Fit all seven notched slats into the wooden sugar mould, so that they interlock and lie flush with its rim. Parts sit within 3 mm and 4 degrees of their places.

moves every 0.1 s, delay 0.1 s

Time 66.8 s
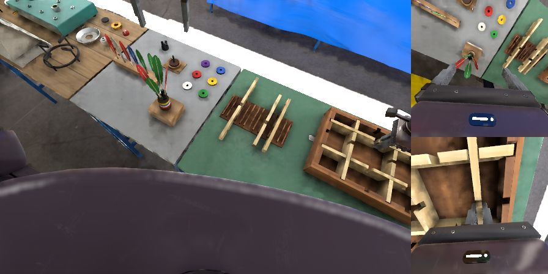C566 R666660315499600500551500586012e622557263 L471578365500600500599500484110e428505304

R498499498500500499516
hold
hold
hold
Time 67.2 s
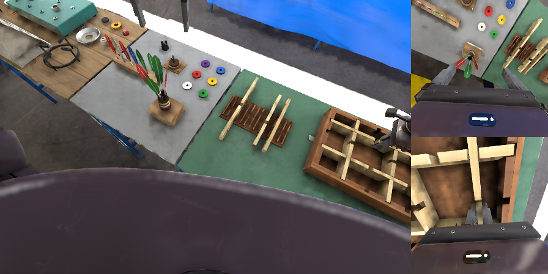C566 R666661315500600500551500586020e622557262 L471578365500600500599500484110e428505304

hold
hold
hold
hold
R499493499
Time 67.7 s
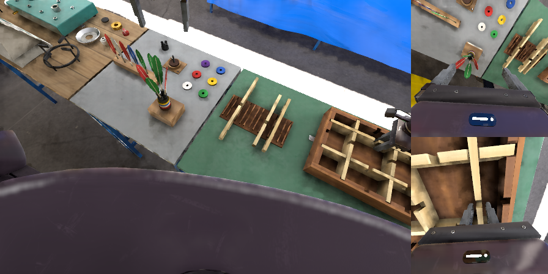C566 R666661314500600500551500586028e622557262 L471578365500600500599500484110e428505304

R499487498
R498479498
R496472498500499500500
R489469501500494500500
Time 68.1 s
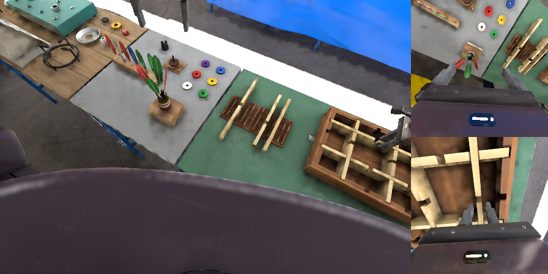C566 R666652314500600500550500587028e624552259 L471578365500600500599500484110e428505303

R480471504500489500500
R469482507500485500500
R461494508500483500500
R459500509500482500500
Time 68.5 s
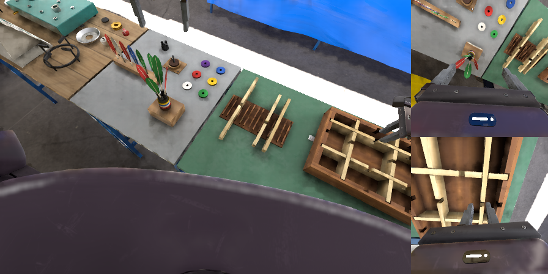C566 R653645318500600500530500595028e626547253 L471578365500600500599500484110e428505304

R460500511500482500500
R460499510500482500500e496494509
R459498510500483500500
R457498510500483501500
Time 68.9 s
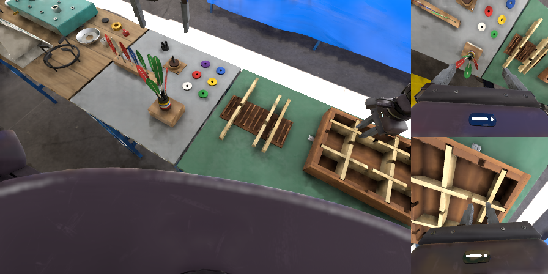C566 R636646322500600500503500600028e626546254 L471579365500600500599500485110e428506304

R455498511500482501500
R456498510500482500500
R457499510500482500500
R456499511500482500500
